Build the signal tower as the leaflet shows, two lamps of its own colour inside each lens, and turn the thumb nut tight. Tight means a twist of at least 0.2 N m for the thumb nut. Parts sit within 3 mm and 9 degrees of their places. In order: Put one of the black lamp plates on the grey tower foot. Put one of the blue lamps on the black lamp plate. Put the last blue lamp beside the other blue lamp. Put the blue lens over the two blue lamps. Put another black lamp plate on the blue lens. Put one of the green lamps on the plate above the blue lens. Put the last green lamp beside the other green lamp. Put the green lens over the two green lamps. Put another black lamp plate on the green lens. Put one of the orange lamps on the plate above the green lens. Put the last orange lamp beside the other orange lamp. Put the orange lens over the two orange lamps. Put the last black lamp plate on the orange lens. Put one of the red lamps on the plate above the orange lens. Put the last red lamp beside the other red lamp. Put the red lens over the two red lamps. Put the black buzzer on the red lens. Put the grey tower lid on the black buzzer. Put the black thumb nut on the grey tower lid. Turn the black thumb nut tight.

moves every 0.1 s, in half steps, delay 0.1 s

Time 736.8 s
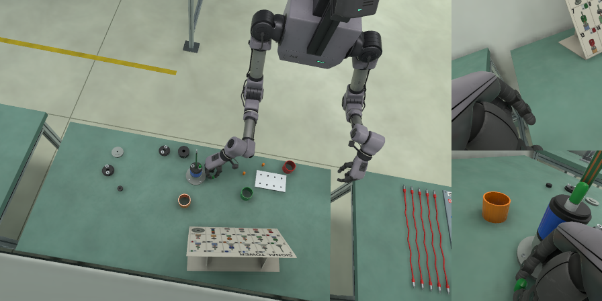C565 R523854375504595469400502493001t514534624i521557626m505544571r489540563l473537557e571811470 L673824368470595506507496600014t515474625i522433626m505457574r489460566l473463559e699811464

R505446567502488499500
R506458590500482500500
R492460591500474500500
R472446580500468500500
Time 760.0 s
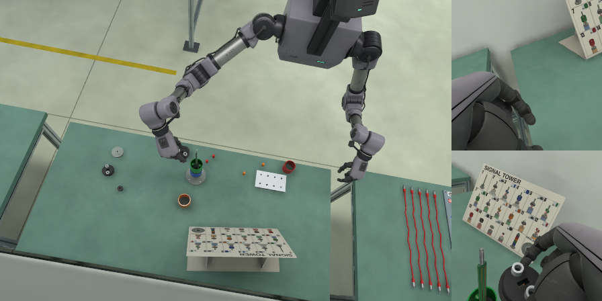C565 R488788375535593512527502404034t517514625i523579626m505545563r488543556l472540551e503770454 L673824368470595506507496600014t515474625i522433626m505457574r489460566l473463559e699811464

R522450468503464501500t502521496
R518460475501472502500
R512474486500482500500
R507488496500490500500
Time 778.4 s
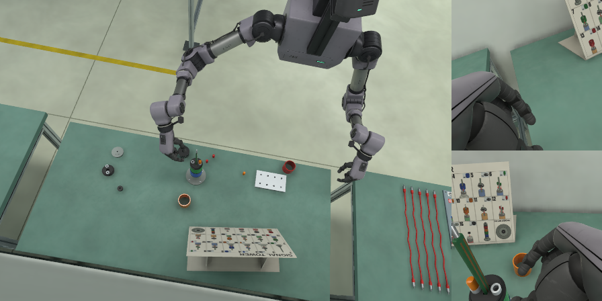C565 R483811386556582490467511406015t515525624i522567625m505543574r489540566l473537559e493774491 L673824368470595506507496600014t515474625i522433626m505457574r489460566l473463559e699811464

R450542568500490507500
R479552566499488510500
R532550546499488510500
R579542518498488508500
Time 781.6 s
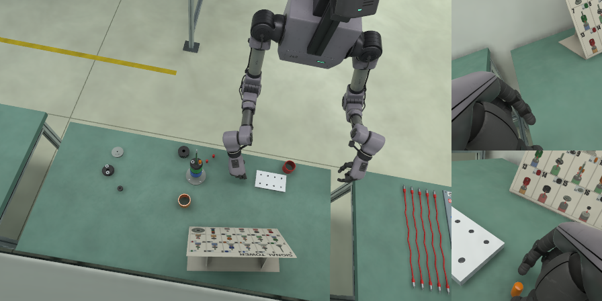C565 R562857381530595504507502400015t515526625i522567625m505543574r489540566l473537559e569814479 L673824368470595506507496600014t515474625i522433626m505457574r489460566l473463559e699811464

hold
R500500500
hold
Rt500503500
Rt500506500i500496501
hold
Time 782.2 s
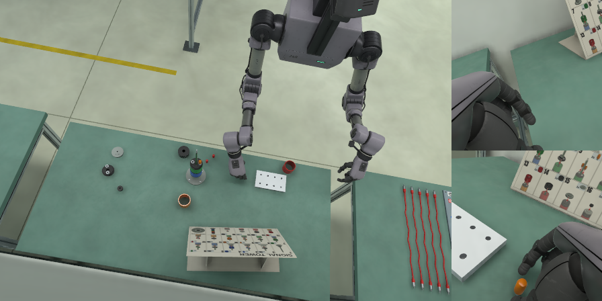C565 R562858381530595504506502400013t515527625i522567625m505543574r489540566l473537559e569814479 L673824368470595506507496600014t515474625i522433626m505457574r489460566l473463559e699811464

Rt500505500i500495500
Rt500505500i499494500
Rt500505500i499493500
Rt500505500i499494500
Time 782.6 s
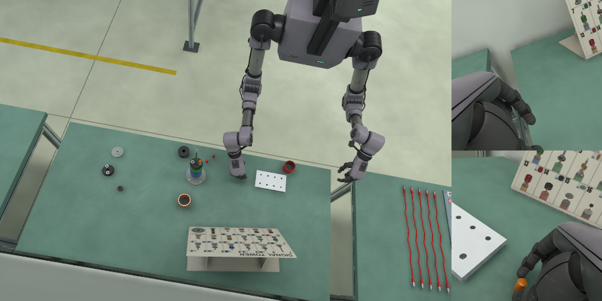C565 R562858381530595504506502400003t515534625i522561626m505543574r489540566l473537559e569814479 L673824368470595506507496600014t515474625i522433626m505457574r489460566l473463559e699811464

Rt500501499i500497499
Rt501505498i500494498m500500499r500500499l500500499
Rm500500497r500500497l500500498
R500498500t501507498l500500497
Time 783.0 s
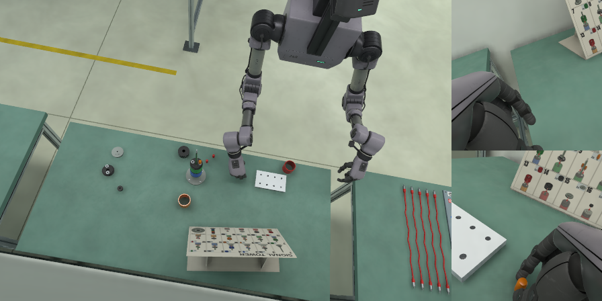C565 R562858381530595504506502400001t515535624i521558626m505544573r489540565l473537559e569814479 L673824368470595506507496600014t515474625i522433626m505457574r489460566l473463559e699811464

R500482500t501506499m500500497r500500497
R496464500
R481442507i499494498m500500498r500501498l500501499
R461426517
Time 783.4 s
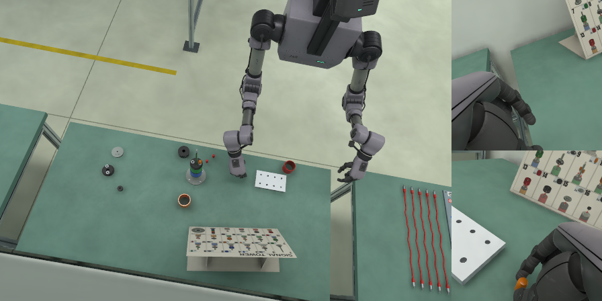C565 R561853381530595504506502400000t514535625i521558626m505544570r489540562l473538556e568814479 L673824368470595506507496600014t515474625i522433626m505457574r489460566l473463559e699811464

R437430527500502500500
R420438534500504500500
R415446537502504499500
R415448537
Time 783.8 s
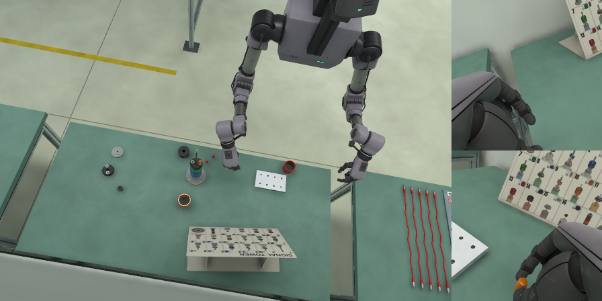C565 R547838387530595503504502400000t514535625i521558626m505544569r488541561l473538555e548813485 L673824368470595506507496600014t515474625i522433626m505457574r489460566l473463559e699811464

R415448537500504500500
R413446539
R415448537501504497500
R416448535501504497500
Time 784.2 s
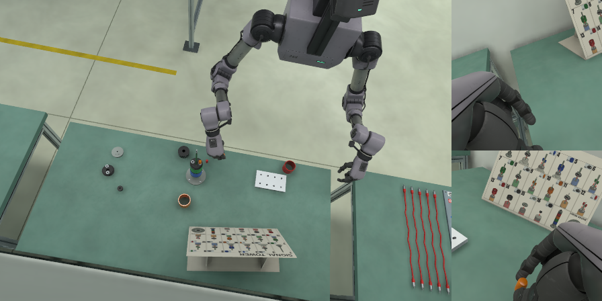C565 R529827395530595503502502400000t514535625i521558626m505544569r488541561l473538555e518800497 L673824368470595506507496600014t515474625i522433626m505457574r489460566l473463559e699811464

R419448535
R422452533500504500500
R426456524500506500500
R431460509499508498500
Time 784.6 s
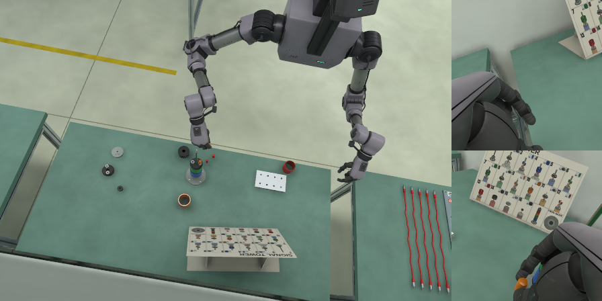C565 R512816402530595502499503400000t514535625i521558626m505544569r488541561l473538555e491768508 L673824368470595506507496600014t515474625i522433626m505457574r489460566l473463559e699811464

R432462497500510500500
R442470477500514500500
R452478459498516501500
R462486448498516501500
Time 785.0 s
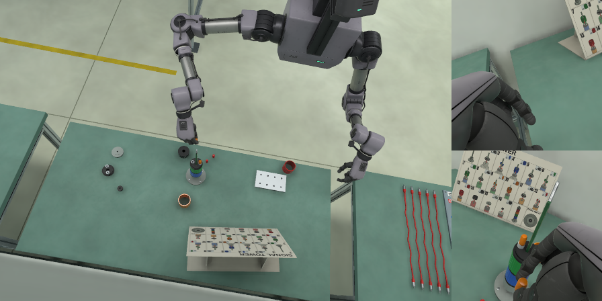C565 R498809399531595499490503401000t514535625i521558626m505544569r488541561l473538555e486758505 L672825368470595506507496600014t515474625i522433626m505457574r489460566l473463559e699811464

R461492432500520500500
R463496415500524500500
R478498422501522502500
R490500445501514502500
